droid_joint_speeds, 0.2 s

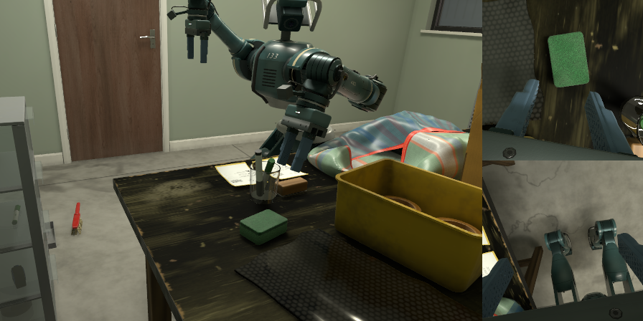R joints 130 3 -98 72 -51 98 -112, 414 41 314, 0 0 -100, 0 -100 0, 110. L joints 74 83 -54 64 82 -85 -27, 447 670 162, 37 8 -92, -10 -99 -12, 50. Torso joints 258. Camera 905 1284 450, -45 -82 -36, -88 46 5

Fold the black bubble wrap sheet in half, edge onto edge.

[0.00, 0.00, 0.00, 0.00, 0.00, 0.00, 0.00, 0.00, -0.01, -0.22, 0.01, -0.45, -0.25, 0.23, 0.41, 0.55, 0.000]
